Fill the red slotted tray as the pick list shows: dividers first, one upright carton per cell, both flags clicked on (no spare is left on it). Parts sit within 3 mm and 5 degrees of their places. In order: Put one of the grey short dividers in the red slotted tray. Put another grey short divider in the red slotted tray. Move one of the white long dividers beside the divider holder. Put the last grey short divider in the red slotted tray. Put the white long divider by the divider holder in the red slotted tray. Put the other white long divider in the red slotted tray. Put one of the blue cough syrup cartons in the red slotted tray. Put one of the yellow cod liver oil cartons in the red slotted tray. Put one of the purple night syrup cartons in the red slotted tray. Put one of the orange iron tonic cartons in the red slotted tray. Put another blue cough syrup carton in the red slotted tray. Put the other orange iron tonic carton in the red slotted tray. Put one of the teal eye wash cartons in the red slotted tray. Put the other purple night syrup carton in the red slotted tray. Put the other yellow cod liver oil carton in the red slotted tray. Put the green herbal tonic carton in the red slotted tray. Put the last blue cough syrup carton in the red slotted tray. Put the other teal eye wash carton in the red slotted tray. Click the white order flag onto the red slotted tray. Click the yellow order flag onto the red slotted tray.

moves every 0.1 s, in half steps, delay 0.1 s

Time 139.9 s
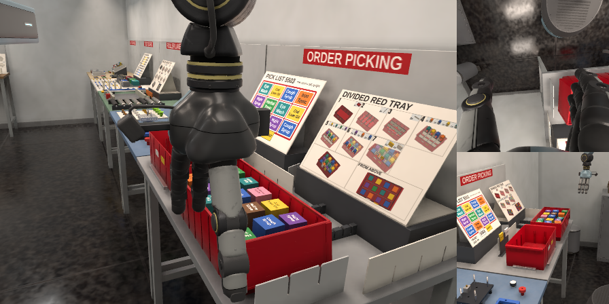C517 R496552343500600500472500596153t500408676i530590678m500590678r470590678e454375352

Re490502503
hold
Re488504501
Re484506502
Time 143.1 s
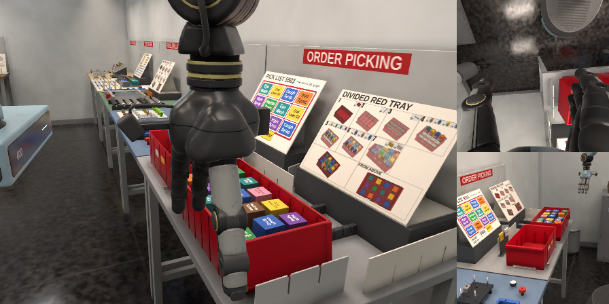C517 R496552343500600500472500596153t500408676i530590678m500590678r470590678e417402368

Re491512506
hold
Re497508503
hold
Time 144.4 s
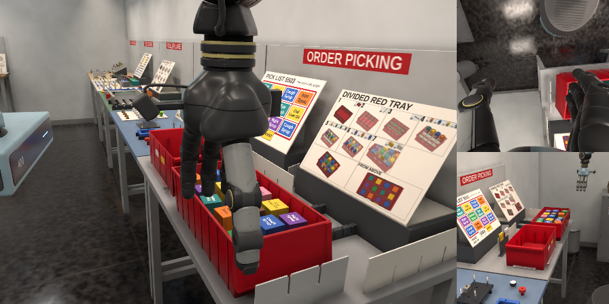C517 R501547348500600502471498596147t500413676i530584679m500584679r470584679e416404371

R545502544t500510499i500490499m500490499r500490499
R545506544502498501500t500508499i500490499m500490499r500490499
R543508544502496501500t500507499i500490499m500490499r500490499
R541510545504496501500t500506500i500490500m500490500r500490500
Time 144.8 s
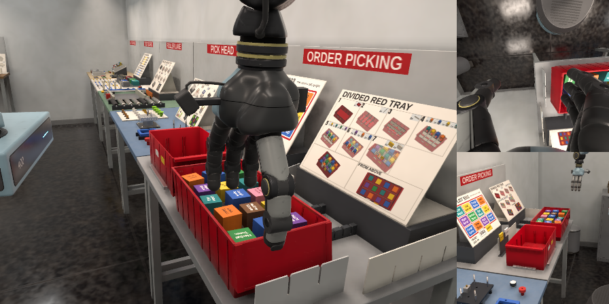C517 R510547357498600504469496595124t500424676i530571678m500571678r470571678e423407371

R542514543504496501500t500506500i500489500m500489500r500489500
R544516542504496501500t500507500i500494500m500494500r500494500
R544518540t500509500i500494500m500494500r500494500
R542520541504498501500t500509499i500493500m500493500r500493500
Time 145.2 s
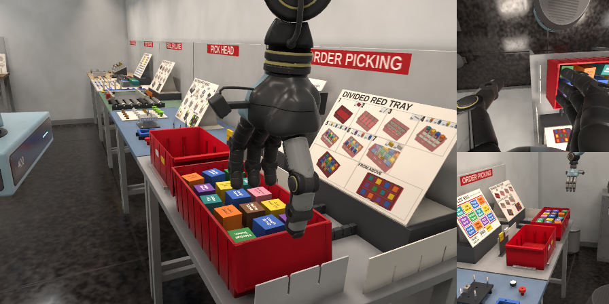C517 R519550366496600507466493594107t500431676i530561678m500561678r470561678e431411370

R539524539504496501500t500510499i500491500m500491500r500491500
R537528540504496501500t500510500i500489500m500489500r500489500
R537532538t500509500i500489500m500489500r500489500
R535536538504498499500t500508500i500488500m500488500r500488500
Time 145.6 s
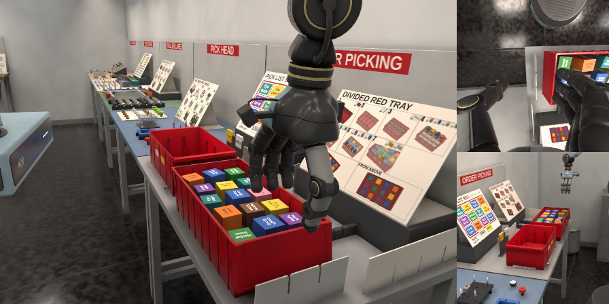C517 R527555374495599509465490593086t500441676i530551678m500551678r470551678e440416370

R532538535504496499500t500508500i500488500m500488500r500488500
R529542532504496501500t500509500i500489500m500489500r500489500
R529546530504496501500t500510500i500489500m500489500r500489500
R526550526t500512500i500495500m500495500r500495500
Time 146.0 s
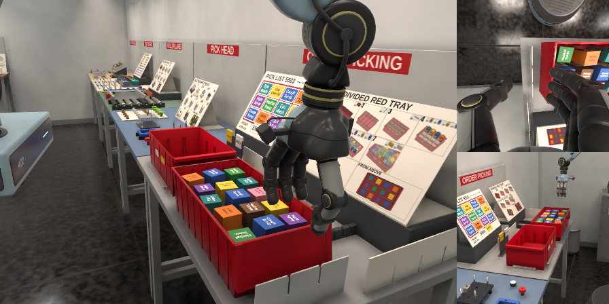C517 R533563381494599511462487592064t500450676i530537678m500537678r470537678e448423369

R520554522504498499500t500512500i500495500m500495500r500495500
R517556518504496501500t500512500i500495500m500495500r500495500
R514558513t500512500i500491500m500491500r500491500
R513560509502498501500t500512500i500490500m500490500r500490500
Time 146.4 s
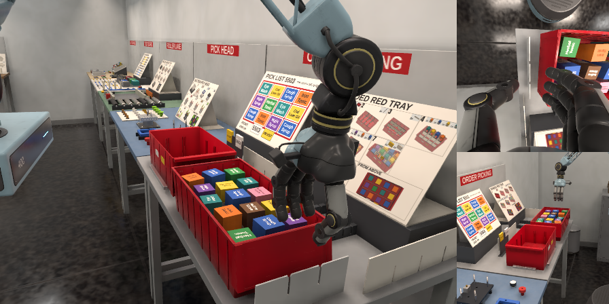C517 R537572385493599514461485591047t500462676i530532678m500532678r470532678e454429368

R510560506504498499500t500512500i500490500m500490500r500490500
R507560502504496499500t500510500i500496500m500496500r500496500
R504556501t500505500i500496500m500496500r500496500
R502544501502498499500t500501500i500500501m500500501r500500501
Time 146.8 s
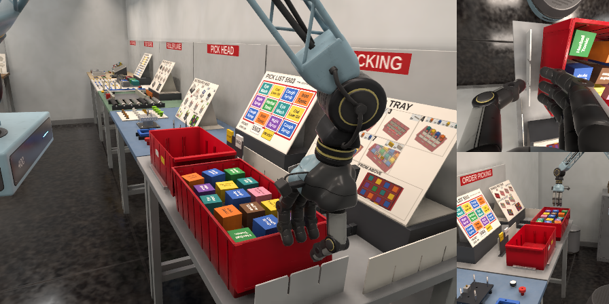C517 R539585386492598516459482590023t500475676i530521678m500521678r470521678e461437365

R501524502t500504498i500497499m500497499r500497499
Rt500501500i500499500m500499500r500499500
Rt500502499i500498499m500498499r500498499
Rt500506498i500497499m500497499r500497499
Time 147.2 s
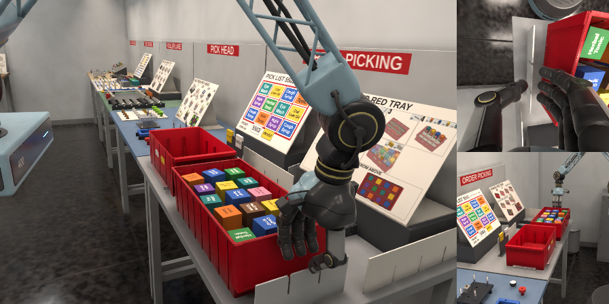C517 R539591386492598517458482589018t500478675i530519678m500519678r470519678e464441364

R500500500t500511496i500494498m500494498r500494498
R501508502
R502524506t500496502i500502501m500502501r500502501
R502534508
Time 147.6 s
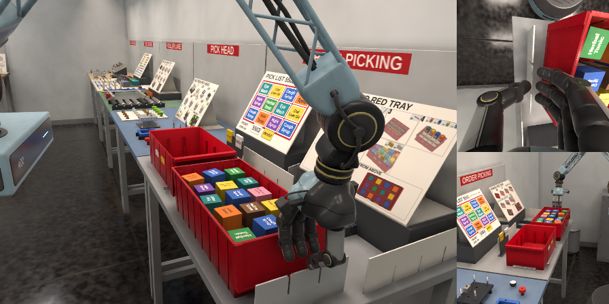C517 R539591386492598516458482589006t500486672i530515676m500515676r470515676e464441364

R502536506
R501532502
R500530500
R500522500
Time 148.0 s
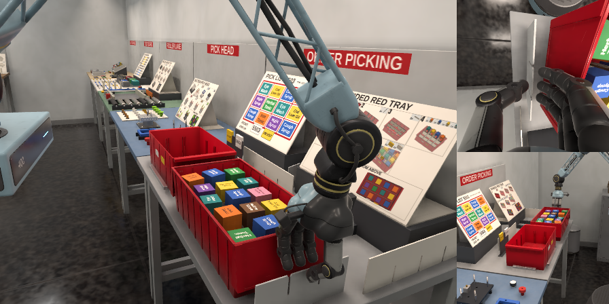C517 R540598387492598517458482589016t500479675i530518678m500518678r470518678e467445364

R500512500
R500502500500498500500
hold
Rt500502500i500497500m500497500r500497500
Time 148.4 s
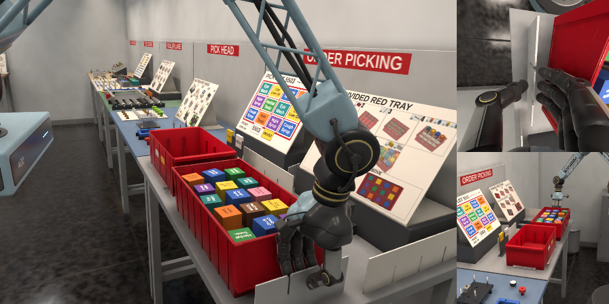C517 R540601387492598517458482589017t500479675i530519678m500519678r470519678e469448364

R498498501t500504500i500496500m500496500r500496500
Ri500496500m500496500r500496500
Rt500504500i500496500m500496500r500496500
Rt500504500i500496500m500496500r500496500
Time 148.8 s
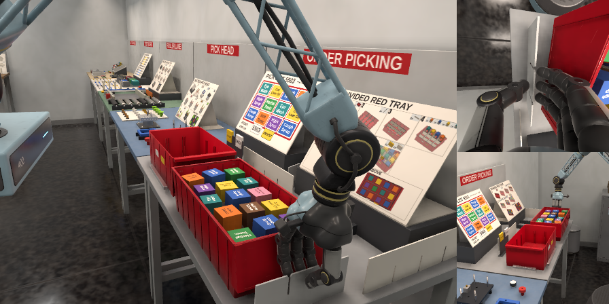C517 R540601387492598517458481589010t500482675i530515678m500515678r470515678e468447364

Rt500504500i500496500m500496500r500496500
R500500500t500504500i500496500m500496500r500496500
Rt500504500i500496500m500496500r500496500
Rt500504500i500496500m500496500r500496500
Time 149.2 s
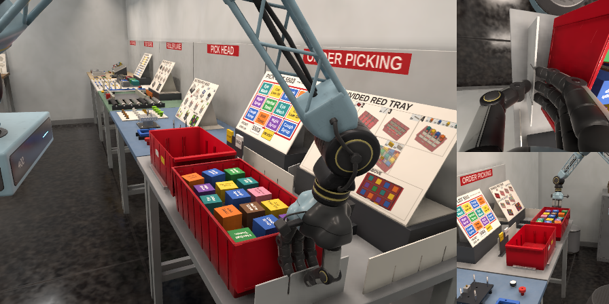C517 R540601387492598517458481589003t500486675i530511678m500511678r470511678e468447364

Rt500507497i500497498m500497498r500497498
Rt500515492i500493496m500493496r500493496
Rt500523487i500489494m500489494r500489494
R500494500t500521488m500489495r500489495
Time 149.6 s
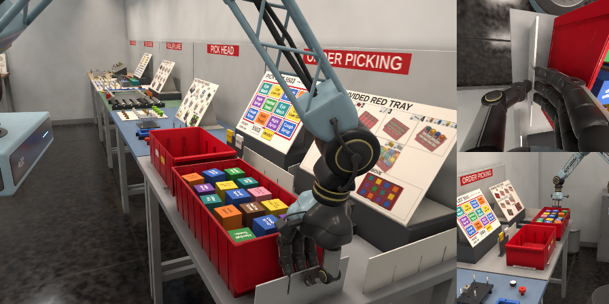C517 R540601387492598517458481589000t500488675i530509677m500509677r470509677e469447364

R498482501t500521489i500489495
R498472501
R498470501
R500478500
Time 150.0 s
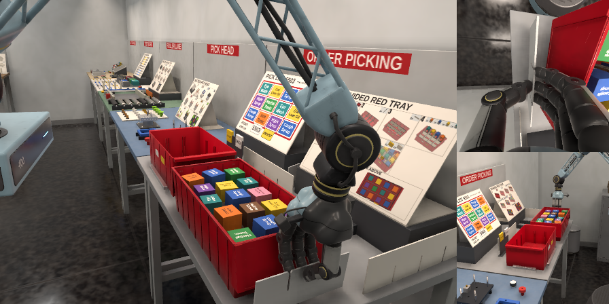C517 R539597387492598516458482589000t500489674i530509677m500509677r470509677e467445364

hold
hold
hold
R501476502
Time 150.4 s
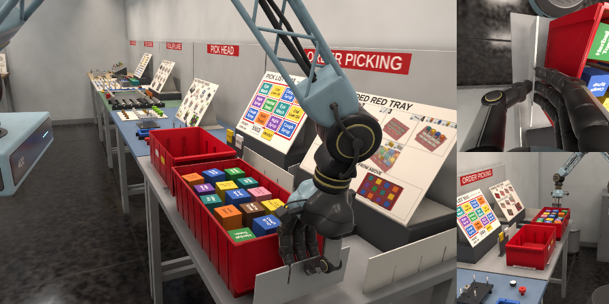C517 R540595387492598517458482589000t500489674i530509677m500509677r470509677e466444364

R499450502
R501420502
R501406502
R500396508
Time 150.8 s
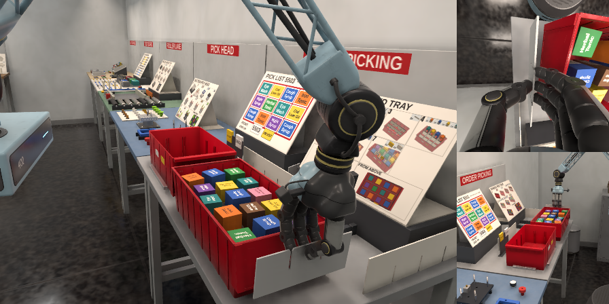C517 R540584388492598516458482589000t500489674i530509677m500509677r470509677e462439365

R493396519
R478408549501498502500
R463426580500496500500
R453450604500494500500
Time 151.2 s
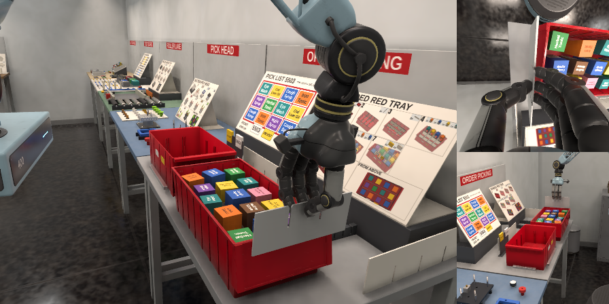C517 R537565394492598517457481588000t500489674i530509677m500509677r470509677e453427369

R451468610498494501500
R450484617
R453494618500496500500
R450500617500496500500
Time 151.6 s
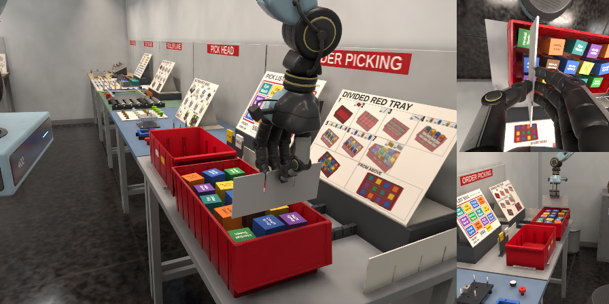C517 R527559416492599515454483587000t500489674i530509677m500509677r470509677e447419379

R448500615500494500500
R448500617
R447498620500496500500
R448496617500496500500
